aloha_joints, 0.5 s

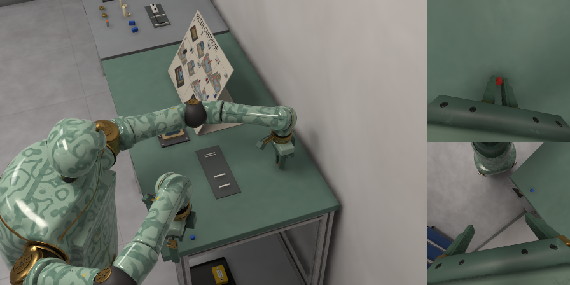R joints 133 21 -95 107 -95 106 -129, 410 -40 207, 0 0 -100, 0 100 0, 110. L joints 92 45 -74 49 115 -112 69, 622 461 23, 0 0 -100, -50 87 0, 13. Torso joints 244. Base. Camera 739 -895 1461, -18 69 -70, 98 21 -5
[1.606, 0.790, -1.292, 0.853, 2.014, -1.958, 1.204, 0.12, 2.314, 0.359, -1.659, 1.864, -1.652, 1.856, -2.258, 1.00, 0.244, 0.000, 0.000, 0.000]

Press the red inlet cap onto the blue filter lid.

[1.634, 1.061, -1.307, 1.320, 2.170, -2.076, 1.469, 0.07, 2.313, 0.360, -1.659, 1.864, -1.652, 1.856, -2.259, 1.00, 0.244, 0.000, 0.000, 0.000]
